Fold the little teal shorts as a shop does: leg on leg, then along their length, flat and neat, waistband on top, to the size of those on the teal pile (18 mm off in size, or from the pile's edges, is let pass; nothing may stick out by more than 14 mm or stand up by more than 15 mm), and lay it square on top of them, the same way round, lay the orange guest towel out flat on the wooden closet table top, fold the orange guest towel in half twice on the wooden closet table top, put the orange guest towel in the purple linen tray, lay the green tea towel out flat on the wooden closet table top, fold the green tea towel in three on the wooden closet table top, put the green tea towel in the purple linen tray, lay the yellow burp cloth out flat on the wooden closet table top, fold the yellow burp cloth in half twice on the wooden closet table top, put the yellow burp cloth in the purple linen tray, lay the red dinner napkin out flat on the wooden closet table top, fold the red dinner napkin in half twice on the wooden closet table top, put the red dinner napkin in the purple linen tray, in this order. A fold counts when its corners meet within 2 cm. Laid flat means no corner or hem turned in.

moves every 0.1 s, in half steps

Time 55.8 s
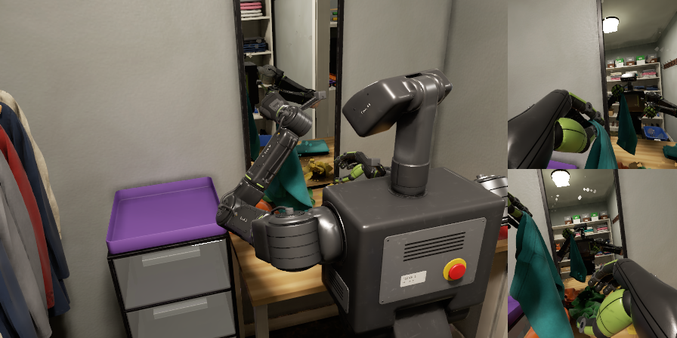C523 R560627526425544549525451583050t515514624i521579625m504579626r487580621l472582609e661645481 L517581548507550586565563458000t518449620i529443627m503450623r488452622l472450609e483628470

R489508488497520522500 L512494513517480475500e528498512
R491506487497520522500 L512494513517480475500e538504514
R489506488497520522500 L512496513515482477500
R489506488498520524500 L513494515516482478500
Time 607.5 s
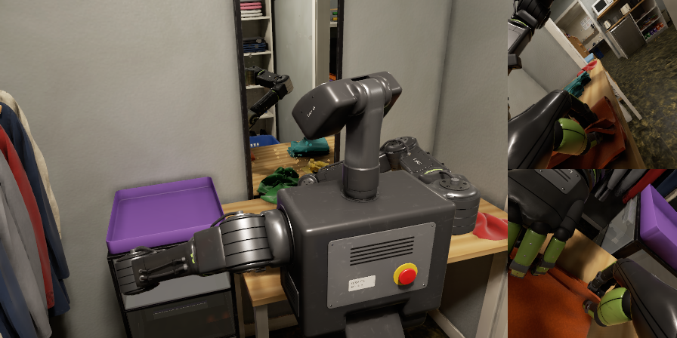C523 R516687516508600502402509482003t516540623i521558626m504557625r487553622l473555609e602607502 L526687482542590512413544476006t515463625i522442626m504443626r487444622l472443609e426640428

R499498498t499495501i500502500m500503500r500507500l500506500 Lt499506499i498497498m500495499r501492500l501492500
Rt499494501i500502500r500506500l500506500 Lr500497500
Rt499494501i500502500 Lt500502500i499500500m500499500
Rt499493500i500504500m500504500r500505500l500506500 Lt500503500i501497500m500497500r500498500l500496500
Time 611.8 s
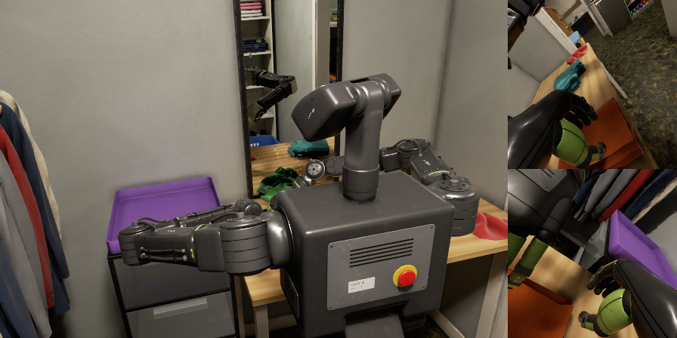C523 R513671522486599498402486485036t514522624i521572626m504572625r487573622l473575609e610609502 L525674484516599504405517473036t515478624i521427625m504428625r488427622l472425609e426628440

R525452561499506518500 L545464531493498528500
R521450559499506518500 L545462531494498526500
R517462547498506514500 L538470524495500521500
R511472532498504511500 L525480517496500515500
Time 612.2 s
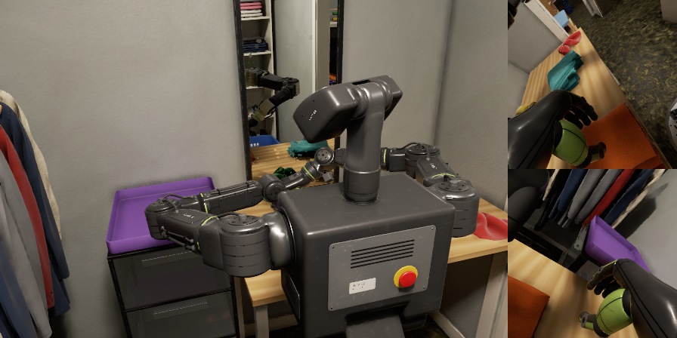C523 R517662534474597497404474489036t514522624i521572626m504572625r487573622l473575609e615612501 L533667490499600500404499472036t515478624i521427625m504428625r488427622l472425609e438622457

R505484514 L512488506
L503494500500500503500
R498498497
hold
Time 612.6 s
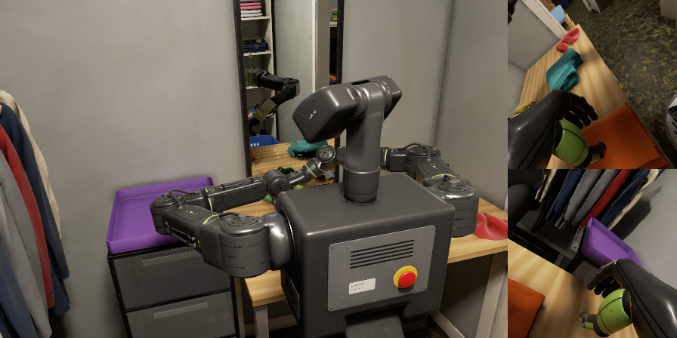C523 R517661535473596497405472489036t514522624i521572626m504572625r487573622l473575609e615613500 L533666491496600499404496472036t515478624i521427625m504428625r488427622l472425609e441620460

hold
hold
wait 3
R499498498 L487506492502500493500t500501500
L471514484504500485500m500499500r500499500
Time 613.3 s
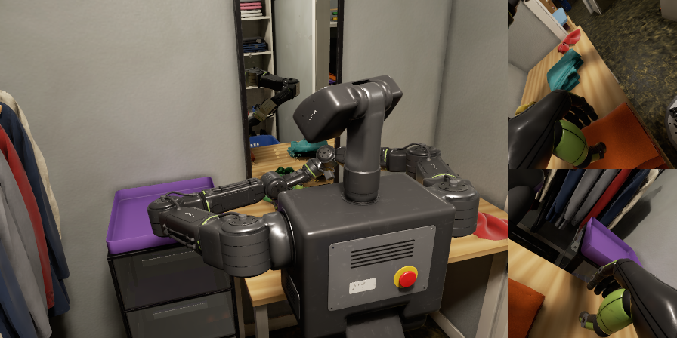C523 R517661535473596497404472489036t514522624i521572626m504572625r487573622l473575609e615613501 L531668490501600500404502472036t515479624i521427625m504427625r488427622l472425609e437623455

L453522477507502475500
L447528475508502470500t500501500i500499500r500499500l501499500
L447530475508502467500
L456530477508504467500t500502500m500499500r500499500l500499500
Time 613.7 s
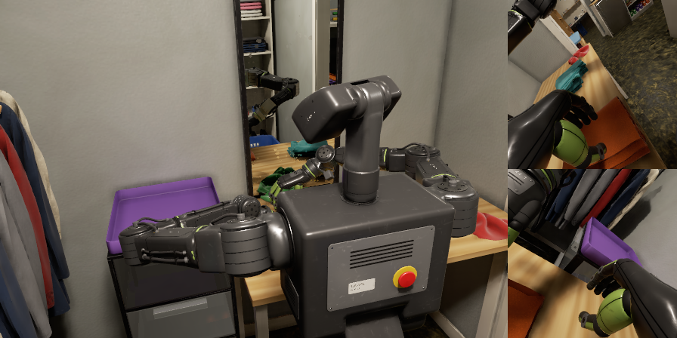C523 R517661535473596497404472489036t514522624i521572626m504572625r487573622l473575609e615613501 L522673486522597506406523474038t515479624i521426625m504427625r488426622l473424609e427629440

L467530482509504469500
R502498499 L476530488509502469500
L484528492508500477500
L494528495505500486500
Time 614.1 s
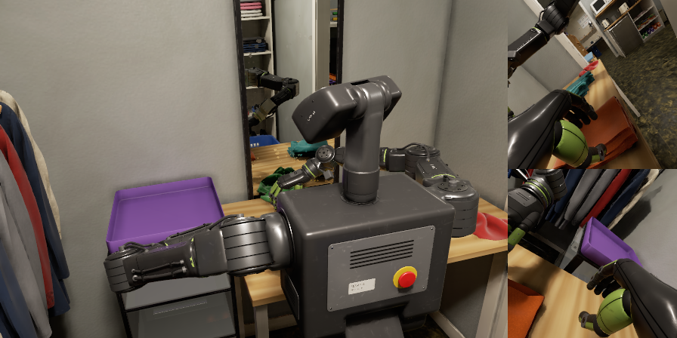C523 R517661535473596497404473489036t514522624i521572626m504572625r487573622l473575609e615613501 L518680483542590511413543477040t515481624i521426625m504426625r487426622l472424609e422637425

L500528497
L504528499
L506526501500500500500
L504522499e505508504
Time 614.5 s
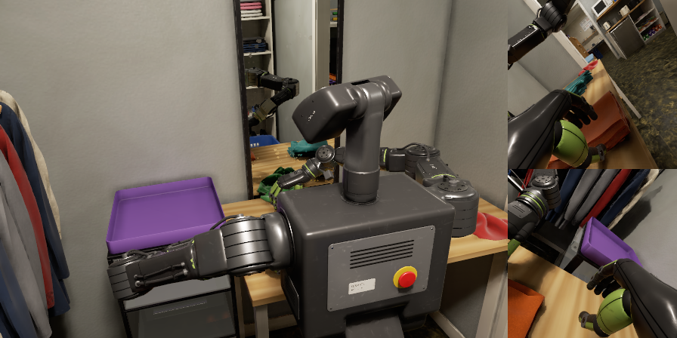C523 R517661535473596497404473489036t514522624i521572626m504572625r487573622l473575609e615613501 L518686484542590511413544477040t515481624i521426625m504426625r487426622l472424609e423640424

L502512499
L503504498
L509500499
L512498499
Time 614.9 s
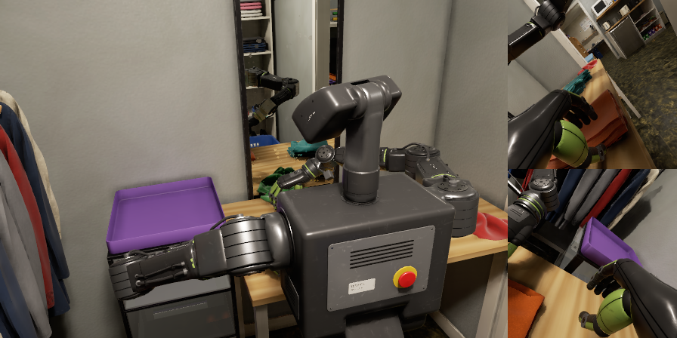C523 R517661535473596497404473489036t514522624i521572626m504572625r487573622l473575609e615613501 L519687484542590511413544477040t515481624i521426625m504426625r487426622l472424609e424640425

L516498501
L518498501
L520498503
L520498503
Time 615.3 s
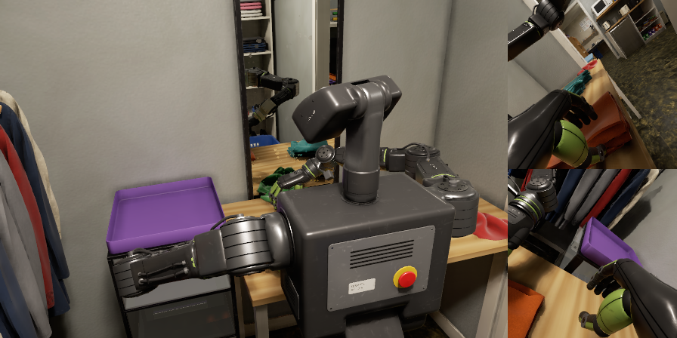C523 R517661535473596497404473489036t514522624i521572626m504572625r487573622l473575609e615613501 L523687485542590511413544477040t515481624i521426625m504426625r487426622l472424609e425641427

L518498501
L513496501
L507496500
hold
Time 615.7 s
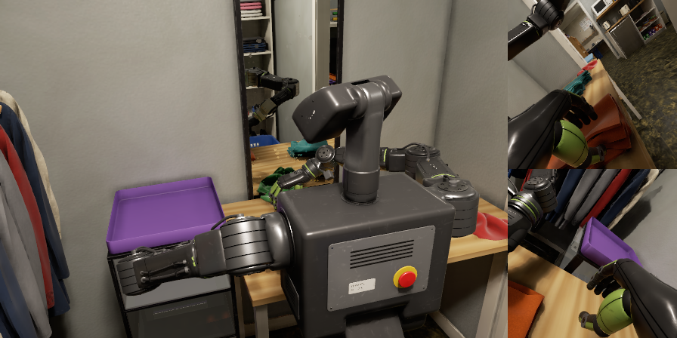C523 R517661535473596497404473489036t514522624i521572626m504572625r487573622l473575609e615613501 L525687485542590511413544477040t515481624i521426625m504426625r487426622l472424609e426641429

hold
L502498499
hold
L504496499
L506494498
L507492500
L508492501
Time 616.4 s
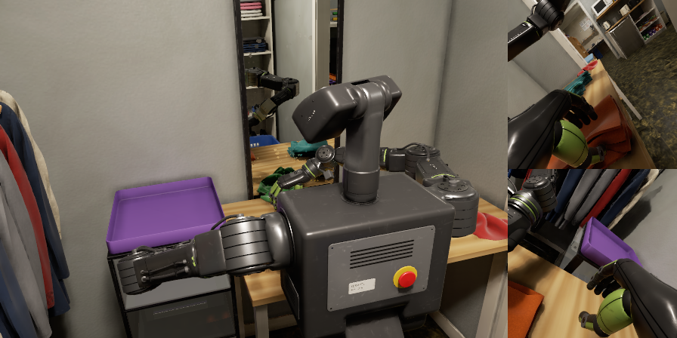C523 R517661535473596497404473489036t514522624i521572626m504572625r487573622l473575609e615613501 L526686485542590511413544477040t515481624i521426625m504426625r487426622l472424609e426641430

L511492502
L513492501
L513492501
L513492501
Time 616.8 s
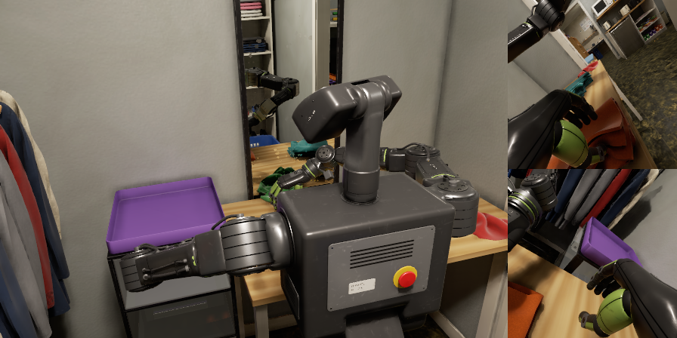C523 R517661535473596497404473489036t514522624i521572626m504572625r487573622l473575609e615613501 L528685486542590511413544477040t515481624i521426625m504426625r487426622l472424609e427641432

L513492501
L513494501
L513496501
L511496502
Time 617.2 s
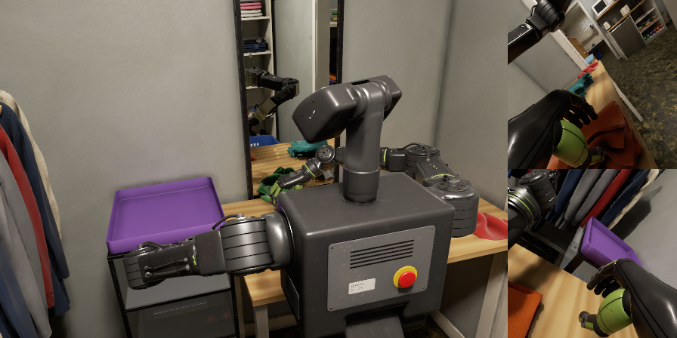C523 R517661535473596497404473489036t514522624i521572626m504572625r487573622l473575609e615613501 L530684486542590511413544477040t515481624i521426625m504426625r487426622l472424609e428641434

L511496502e504496512
L513496501e505496514
L510496500e504498509
L509496499
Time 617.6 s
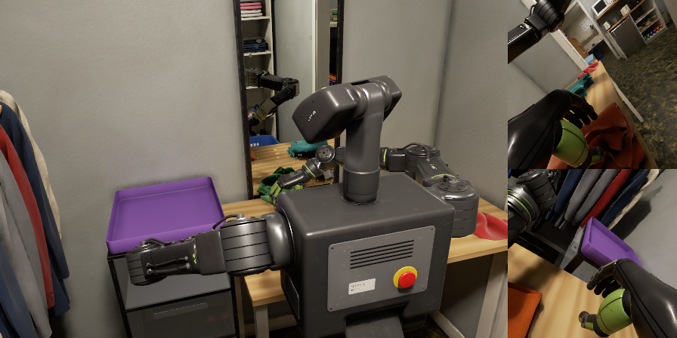C523 R517661535473596497404472489036t514522624i521572626m504572625r487573622l473575609e615613501 L533684487542590511413544477040t515481624i521426625m504426625r487426622l472424609e429640437

hold
hold
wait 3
L499498498
L496500498
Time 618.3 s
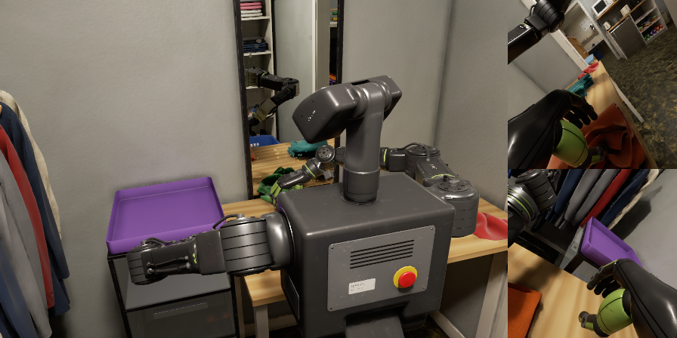C523 R517661535473596497404472489036t514522624i521572626m504572625r487573622l473575609e615613501 L533683487542590511413544477040t515481624i521426625m504426625r487426622l472424609e430640437

L493502498
L492502496
L491502494
L490500493
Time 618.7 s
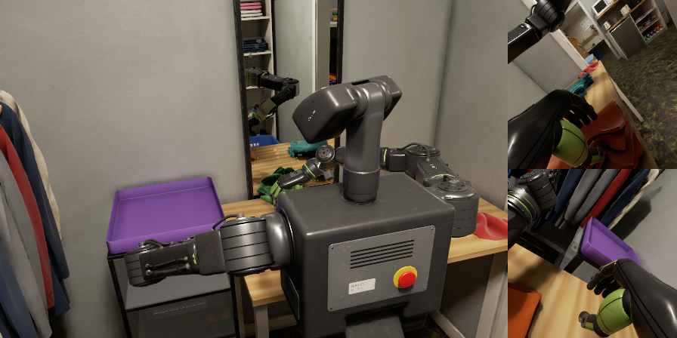C523 R517661535473596497404472489036t514522624i521572626m504572625r487573622l473575609e615613501 L531684487542590511413544477040t515481624i521426625m504426625r487426622l472424609e429640435

L489500495
L489502495
L489504495
L490502497
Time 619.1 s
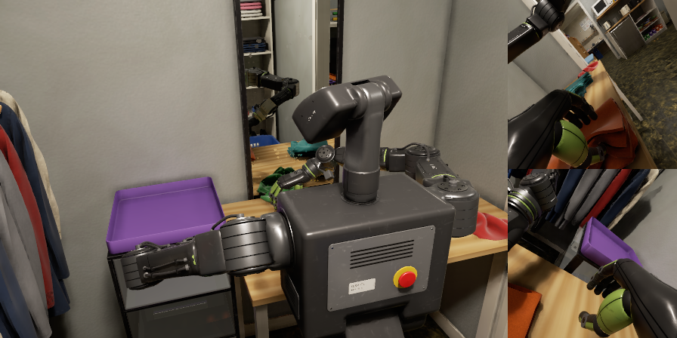C523 R517661535473596497404472489036t514522624i521572626m504572625r487573622l473575609e615613501 L528685486542590511413544477040t515481624i521426625m504426625r487426622l472424609e427640433

L490504497
L491504494
L491506494
L490504497
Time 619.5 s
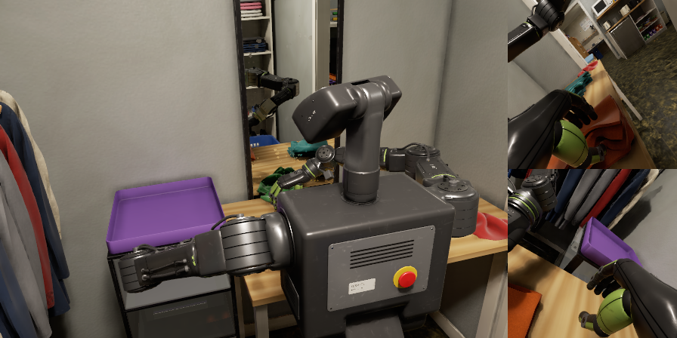C523 R517661535473596497404472489036t514522624i521572626m504572625r487573622l473575609e615613501 L526686485542590511413544477040t515481624i521426625m504426625r487426622l472424609e427641431

L490504497
L492502496
L492500496
L490500497
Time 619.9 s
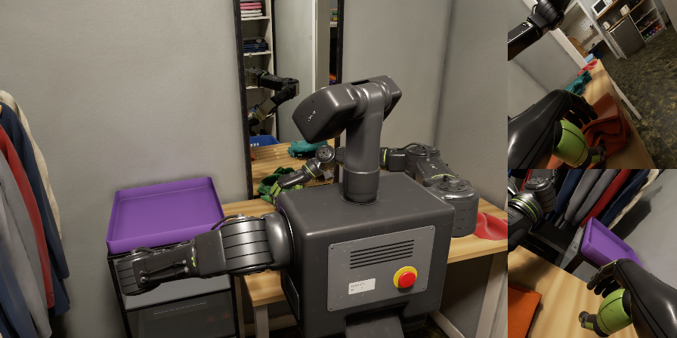C523 R517661535473596497404472489036t514522624i521572626m504572625r487573622l473575609e615613501 L524687485542590511413544477040t515481624i521426625m504426625r487426622l472424609e426641429

L490500497
L490500497
L490498497
L492498496
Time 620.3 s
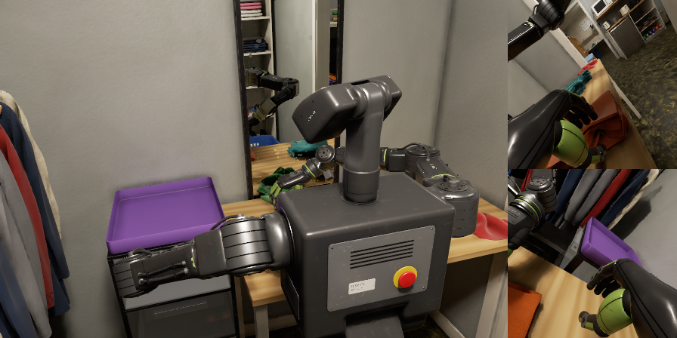C523 R517661535473596497404472489036t514522624i521572626m504572625r487573622l473575609e615613501 L522687485542590511413544477040t515481624i521426625m504426625r487426622l472424609e425641427

L491498494
L486496495
L484494495
L482492493
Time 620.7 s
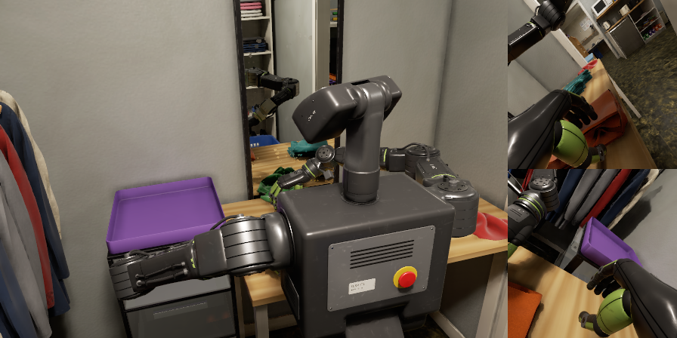C523 R517661535473596497404472489036t514522624i521572626m504572625r487573622l473575609e615613501 L519687484542590511413544477040t515481624i521426625m504426625r487426622l472424609e424640425

L484488495
L488482497
L493472498
L498460497
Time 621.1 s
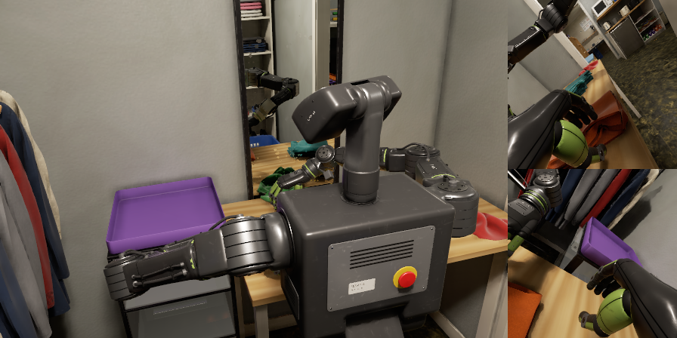C523 R517661535473596497404473489036t514522624i521572626m504572625r487573622l473575609e615613501 L516683483542590511413544477040t515481624i521426625m504426625r487426622l472424609e422638423

L499454498500500503500e490470510
L503456500497500510500
L514462502494500519500
L526466506491500529500
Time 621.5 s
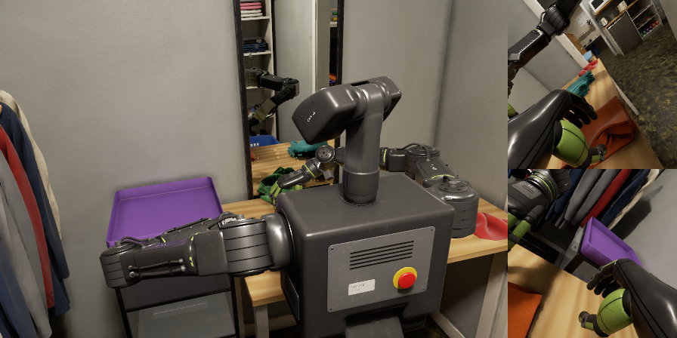C523 R517661535473596497404473489036t514522624i521572626m504572625r487573622l473575609e615613501 L516675483536593509410537476040t515481624i521426625m504426625r487426622l472424609e420631427

L539468513492498533500
L549470519490496534500
L558472522490496534500
L564476523492496533500
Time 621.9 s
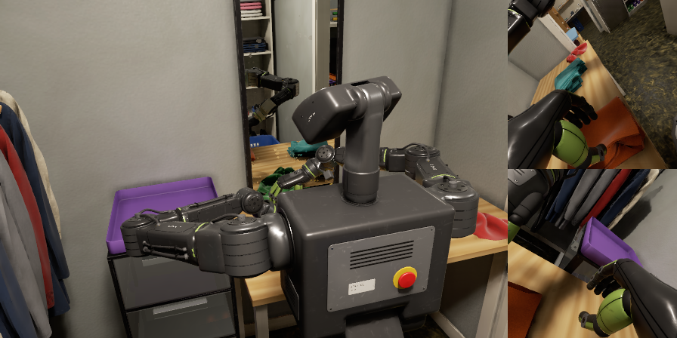C523 R517661535473596497404473489036t514522624i521572626m504572625r487573622l473575609e615613501 L525669487511599503404512473040t515481624i521426625m504426625r487426622l472424609e429624447

L557482520494498526500
L543488515496498518500
L523492508497498510500
hold
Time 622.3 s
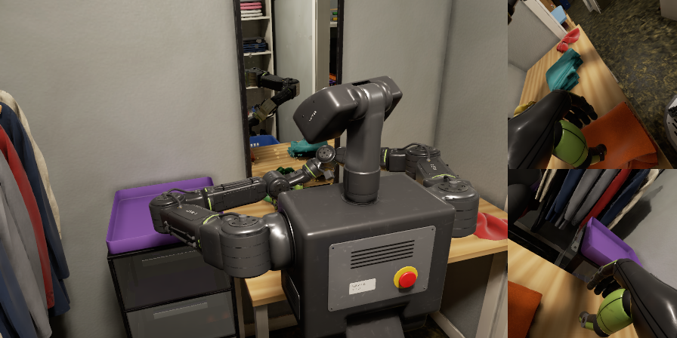C523 R517661535473596497404472489036t514522624i521572626m504572625r487573622l473575609e615613501 L534667491496600499404496471040t515481624i521426625m504426625r487426622l472424609e441619460

L500498497
hold
R500498497t501499500l500501500 L498498497
R500506490500500497500 L488500494502502496500
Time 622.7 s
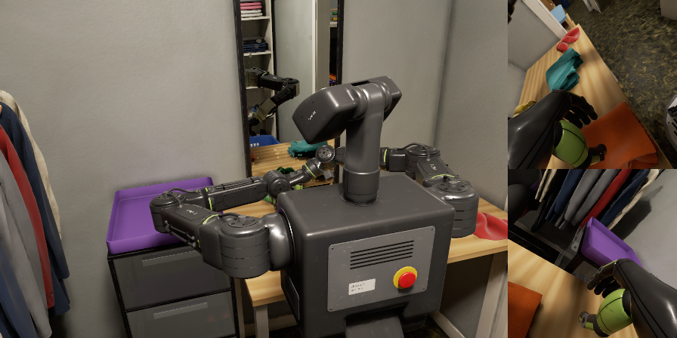C523 R517661535473596497404472489036t515522624i521572626m504572625r487573622l473575609e615613501 L533666491496600499404496471040t515481624i521426625m504426625r487426622l472424609e441619460

R496514481501498494500i500501500m500501500r500501500l500501500 L474504492503502490500
R492524471502498493500t500499500 L456508487504500485500e451512447
R490532465501496492500t500498500i500502500m500502500r500502500l500501500 L442508485506502481500
R490536463502496489500 L438512483506502481500
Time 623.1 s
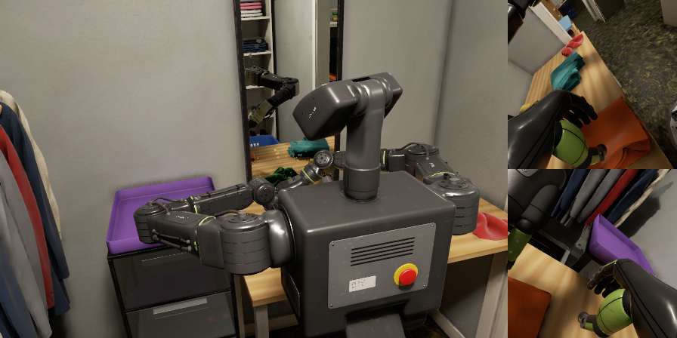C523 R516666530477597498403477487038t515520624i521574626m504574625r487574622l473576609e614612501 L525668489506600502404507473040t515481624i521426625m504426625r487426622l472424609e431621449

R492538461502496489500t500498500m500502500l500502500 L440516482506502481500
R493532463502496489500i500501500r500501500 L438512483506502481500
R492534461502496489500t500498500i500501500r500501500l500502500 L437512484505502479500
R492536461502496489500t500499500r500501500e482492503 L438512483505502479500
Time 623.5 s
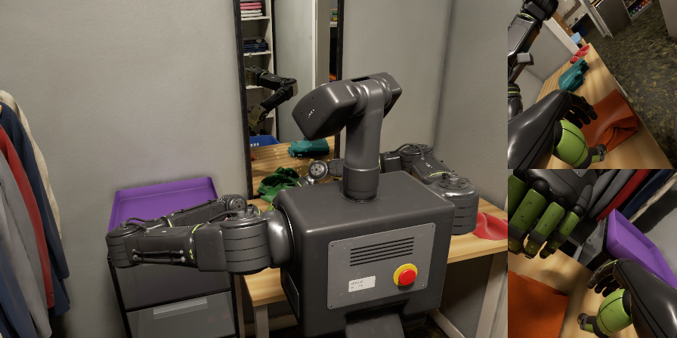C523 R514674522486599498402486484042t515519624i521575626m504575625r487576622l473578609e611612501 L512671486521598506406522474040t515481624i521426625m504426625r487426622l472424609e421625432

R496534464502498489500t500499500i500501500m500501500r500501500 L441512484504502482500
R498526470501498492500 L453510487505502486500
R497518480501498494500 L470508490505502489500
R499508488 L486504495
